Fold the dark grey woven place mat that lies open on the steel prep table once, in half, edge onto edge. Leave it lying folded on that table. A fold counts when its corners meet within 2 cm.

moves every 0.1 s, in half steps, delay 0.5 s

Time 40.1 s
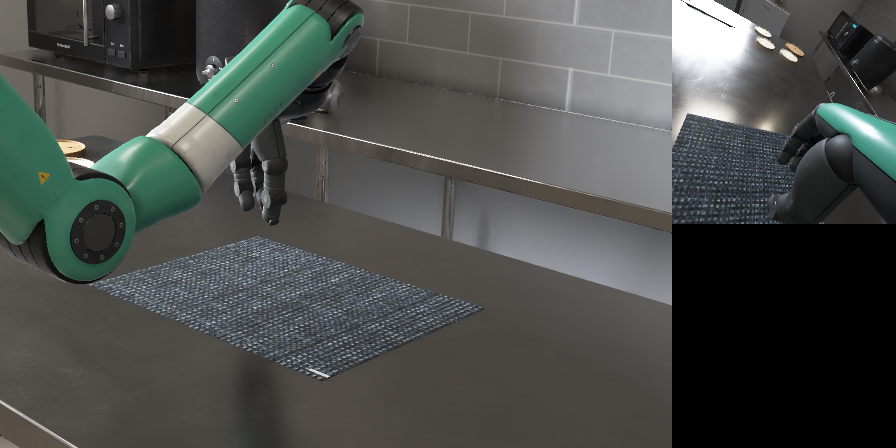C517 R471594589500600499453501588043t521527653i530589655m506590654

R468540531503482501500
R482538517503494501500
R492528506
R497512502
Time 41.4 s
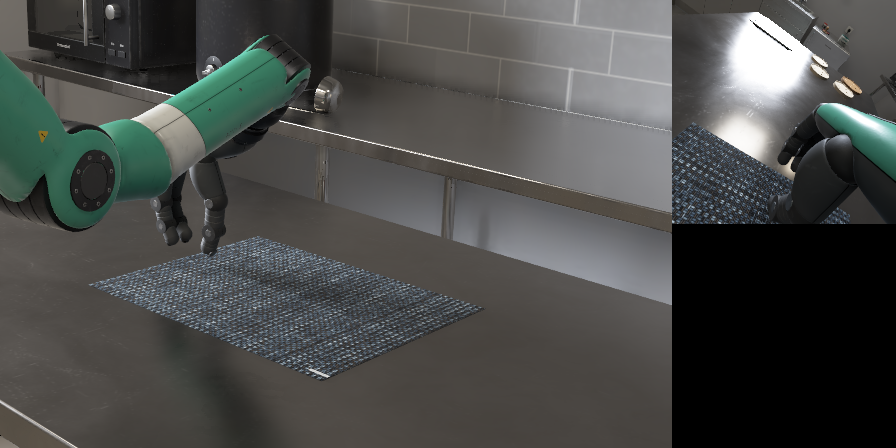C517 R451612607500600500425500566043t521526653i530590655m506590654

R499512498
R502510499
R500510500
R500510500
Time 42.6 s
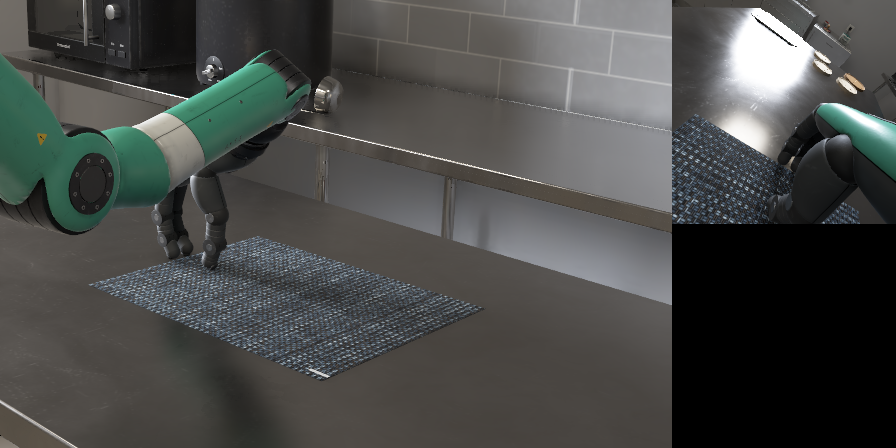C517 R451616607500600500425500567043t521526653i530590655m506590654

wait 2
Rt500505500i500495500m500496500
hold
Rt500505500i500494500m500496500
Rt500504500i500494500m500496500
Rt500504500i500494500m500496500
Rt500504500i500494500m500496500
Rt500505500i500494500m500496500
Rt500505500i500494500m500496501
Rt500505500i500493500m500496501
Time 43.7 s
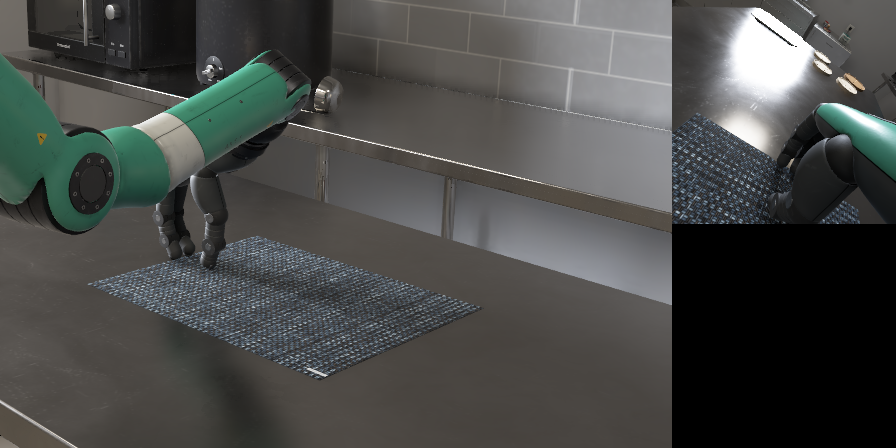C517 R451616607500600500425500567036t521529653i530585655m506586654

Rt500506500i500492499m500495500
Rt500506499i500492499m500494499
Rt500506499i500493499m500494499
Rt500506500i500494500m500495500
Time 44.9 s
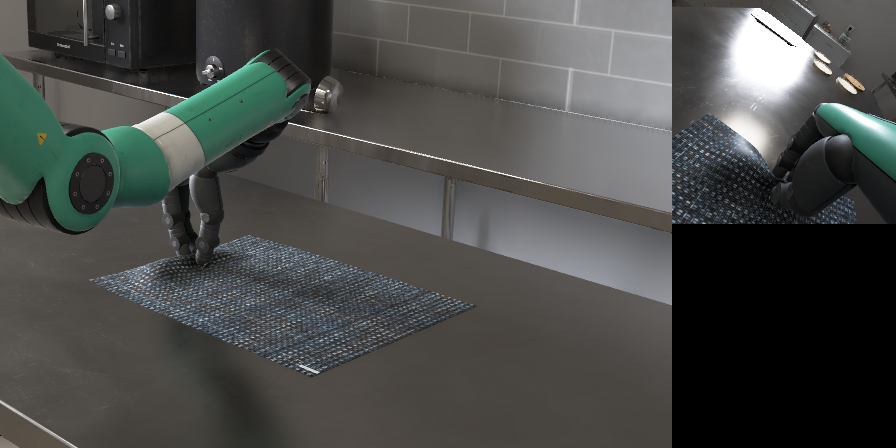C517 R451616607500600500425500567007t521539654i530566656m506568655

Rt502514497i499491497m500498498
R501498497
R506486494502500503500t502513497
R514470488507500507500
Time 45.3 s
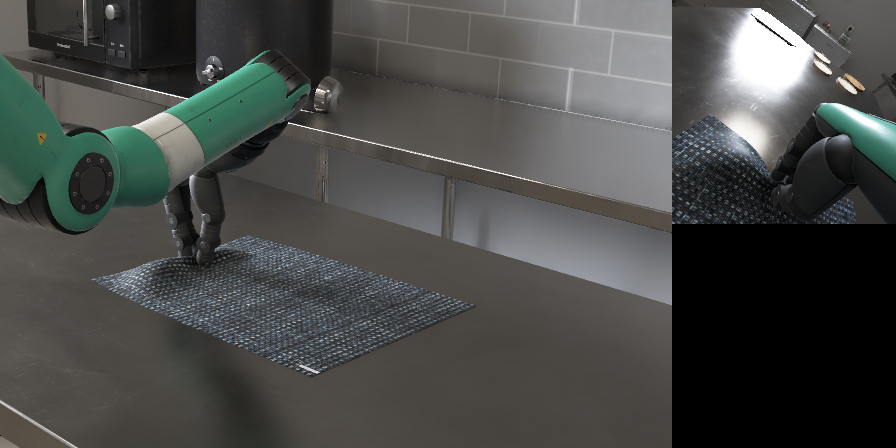C517 R451616607500600500425500567005t520537654i530563655m506564655

R521460481511500512500
R528458477512498514500t502510497
R533460473512500514500
R531464474511500512500
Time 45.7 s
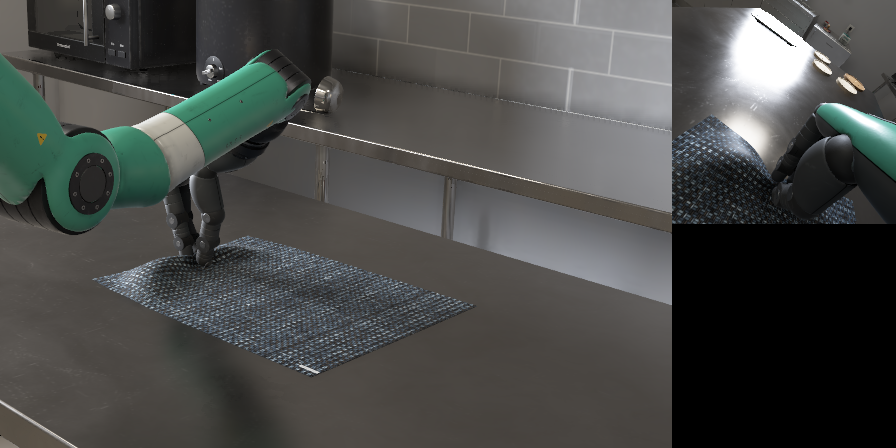C517 R452616606500600500425500566000t520542653i530560654m506563654

R527472475508500512500
R519482482506500508500
hold
hold
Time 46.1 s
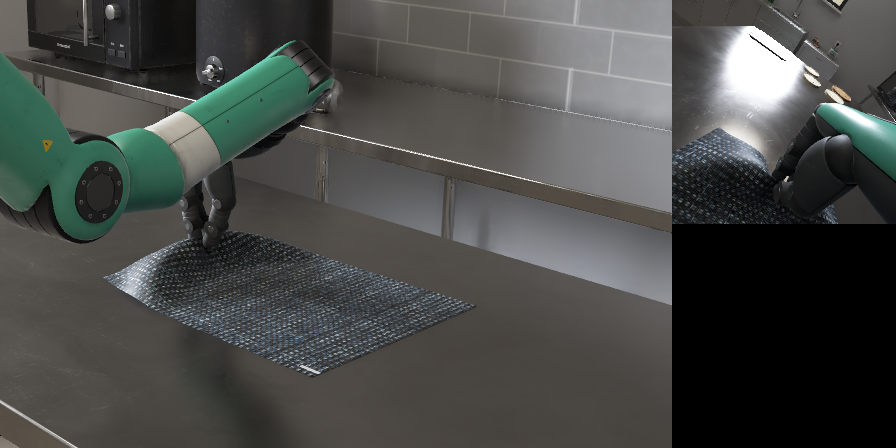C517 R456607602491599509426488566000t520542653i530561654m506562654

R500500500
hold
hold
hold
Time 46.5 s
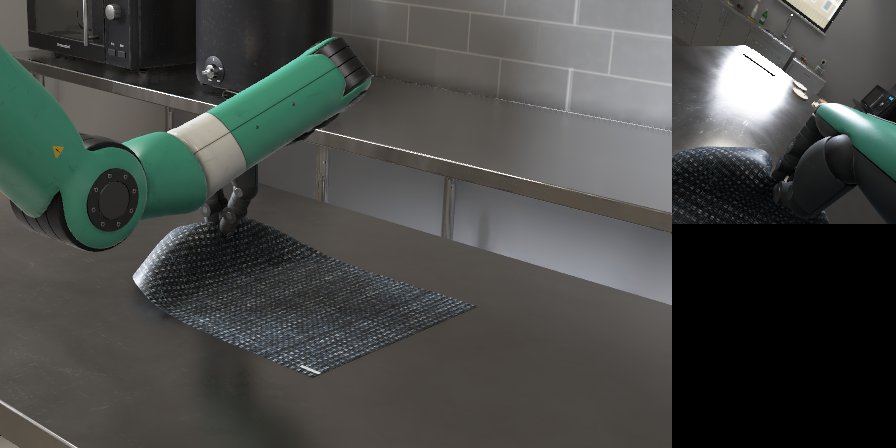C517 R461601598484598515427479565000t520542653i530561654m506562654

hold
hold
hold
hold
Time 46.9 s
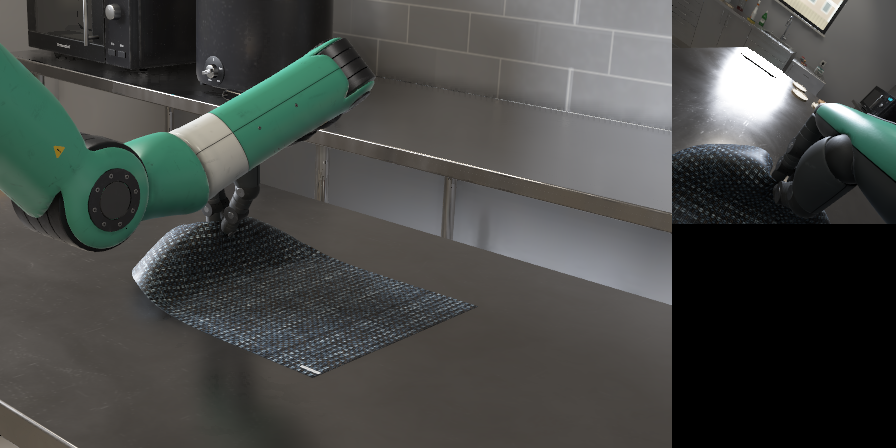C517 R461602598484598514427479565000t520542653i530561654m506562654

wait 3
R516490487503500505500
R530480473508500509500
R545474460511500512500
R553474453512500514500
R562478444513500516500
R567484441513500516500
R568492440513500516500
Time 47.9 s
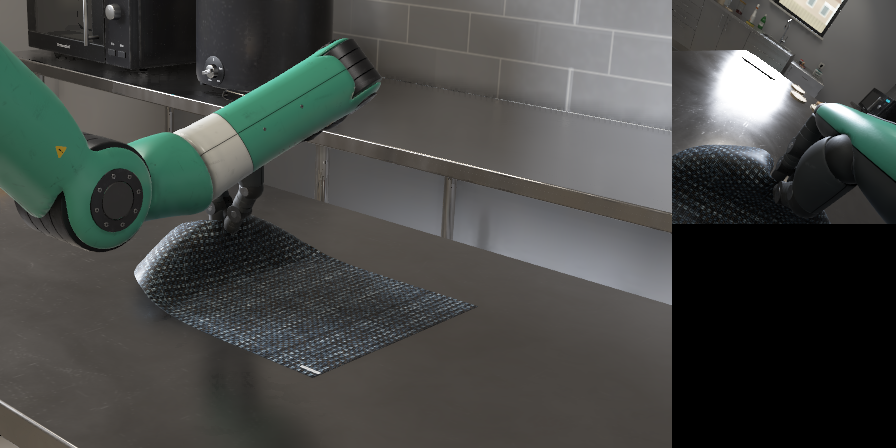C517 R464600596482597516427476564000t520542653i530561654m506562654

R567498438512500514500
R565506439508502509500
R565512442
R563522443496500498500
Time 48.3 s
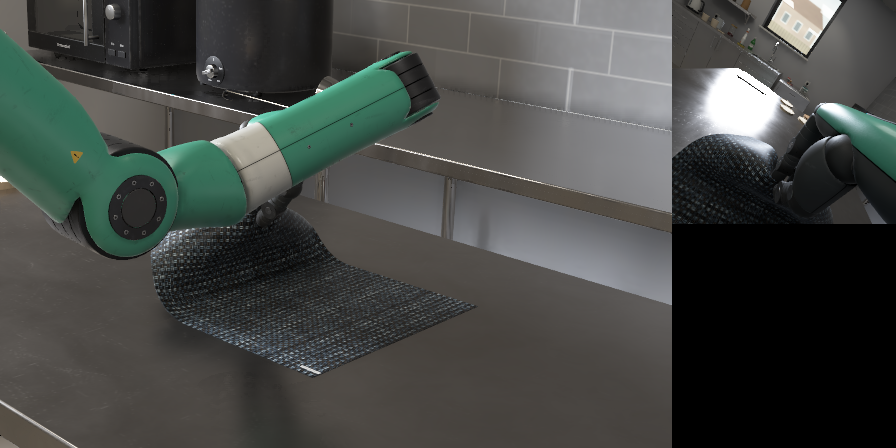C517 R475595585472592526431462561000t520542653i530561654m506562654

R560528446494500494500
R557538448494502492500
R553544453493502490500
R542546462493500493500
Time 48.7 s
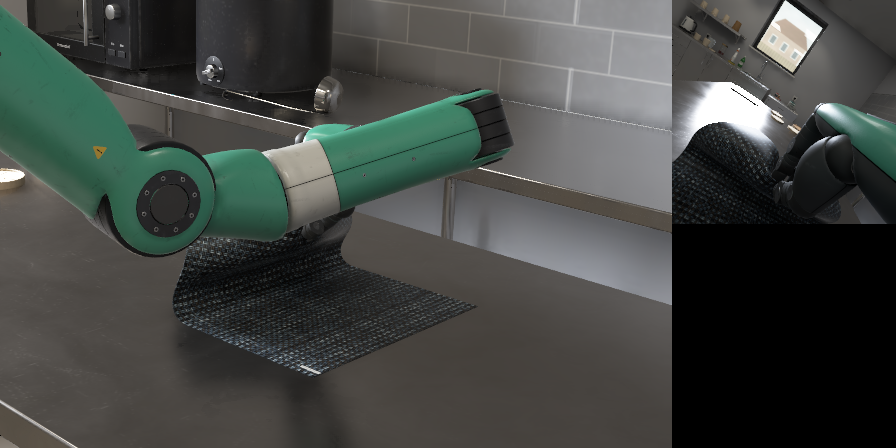C517 R492595570464587534435451558000t520542653i530561654m506562654

R528544474494500492500
R518538483494502492500
R509528492496502493500
R505514497497500495500
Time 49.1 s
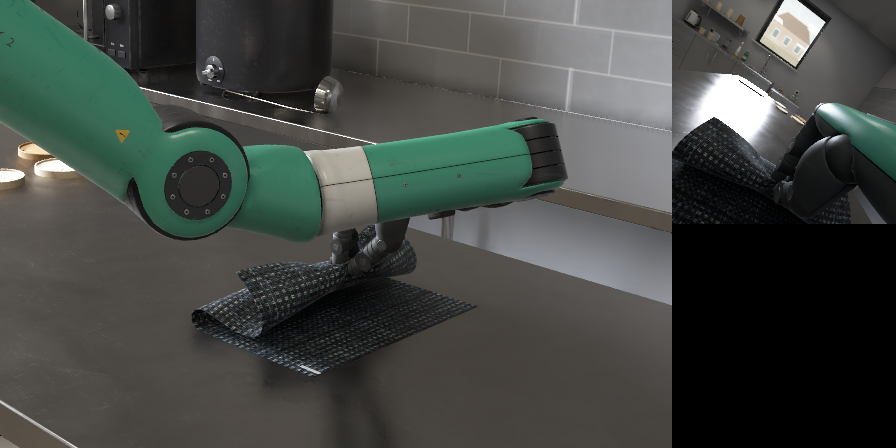C517 R505604558468590531434456561000t520542653i530561654m506562654

hold
R500500500
hold
hold
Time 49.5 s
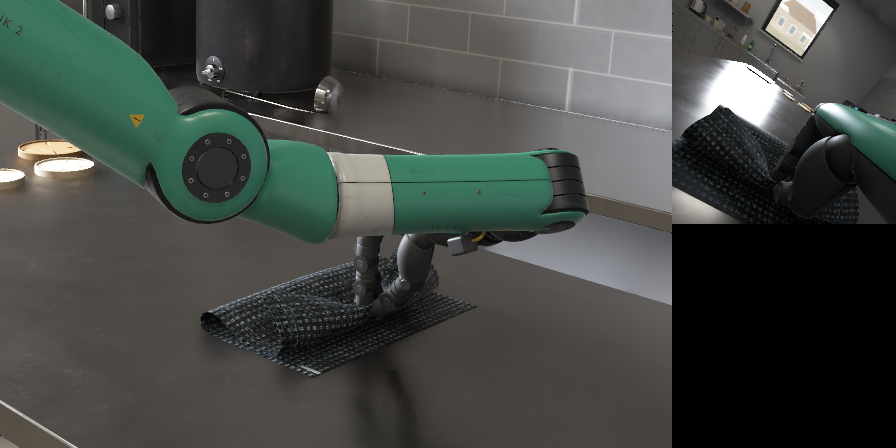C517 R510612554472592528432461562000t520542653i530561654m506562654

hold
hold
hold
hold
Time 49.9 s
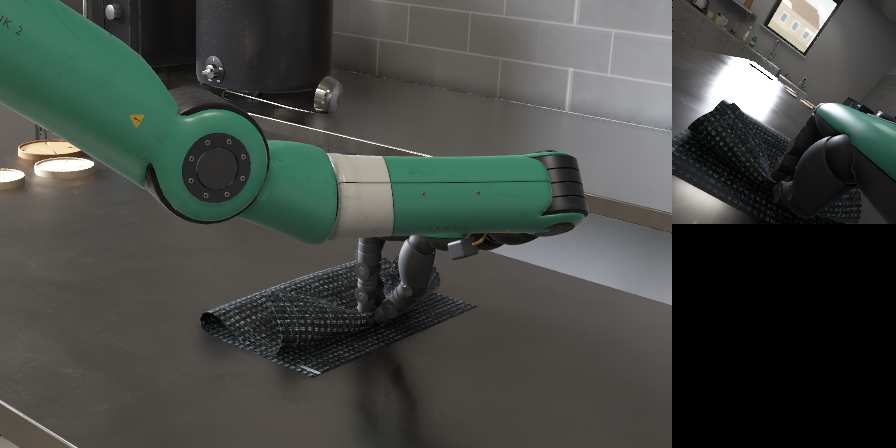C517 R510613554474593527432462563000t520542653i530561654m506562654

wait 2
R496490505
R489480509
R481470515
R477464520
R477476520
R481494518
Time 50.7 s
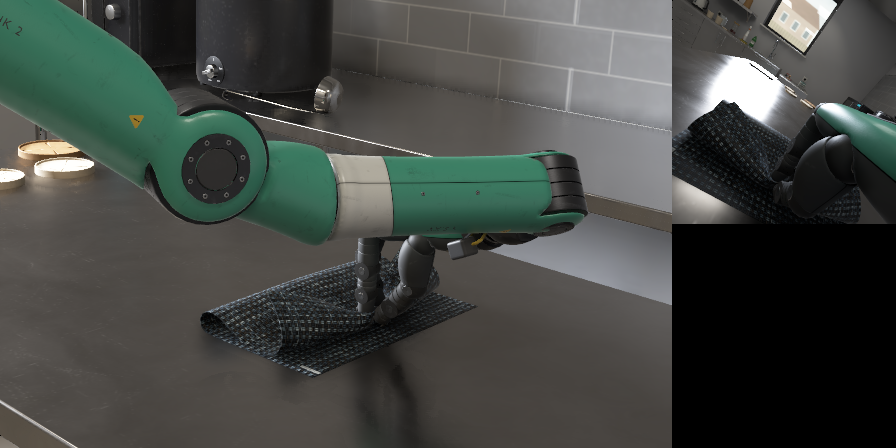C517 R510613554474593527432462563000t520542653i530561654m506562654

R493520504
R509538492
R514534488
R509520492
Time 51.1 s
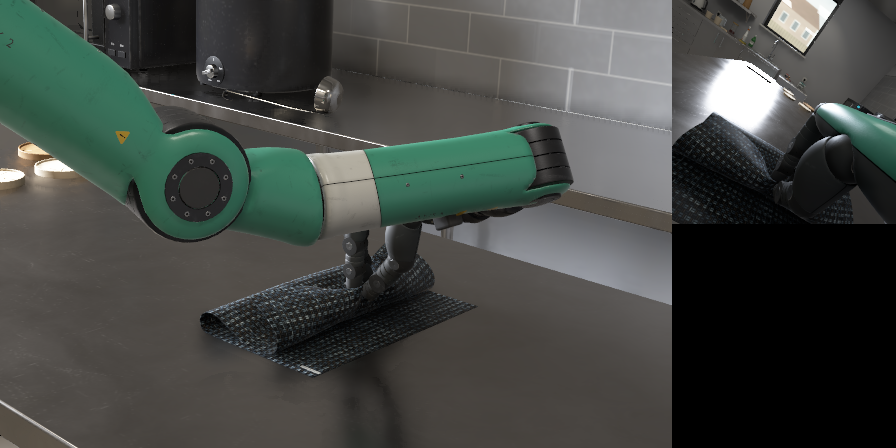C517 R505606558474593527432463563000t520542653i530561654m506562654

hold
R502502499
hold
hold
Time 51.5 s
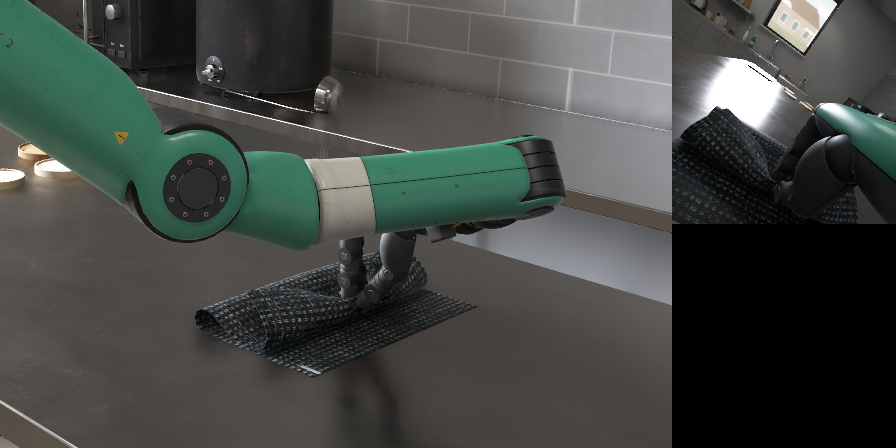C517 R506612558473593527432462563000t520542653i530561654m506562654

hold
hold
hold
hold
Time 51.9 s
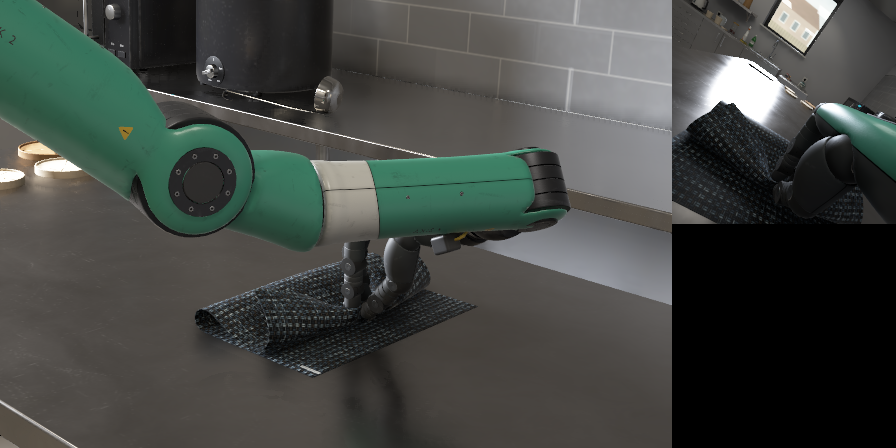C517 R506613557474593527432462563000t520542653i530561654m506562654

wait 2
Rt502508498i500496499m500501500
Rt502502499i500510502m500509500
Rt502495500i500516501m500513500
Rt501493500i500517501m500514500
Ri500515500m500511501
Ri500508499
hold
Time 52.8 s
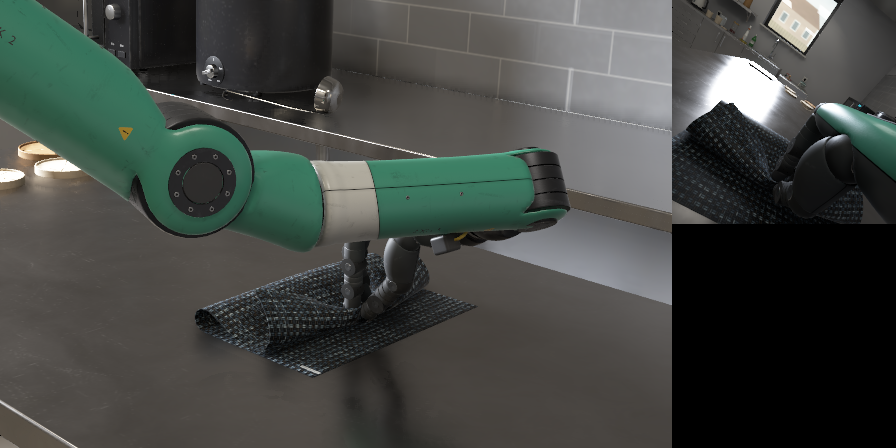C517 R506613557474593527432462563000t520542653i530561654m506563654

hold
R504494495500506500500
R513488487500514500500
R522478478500522500500
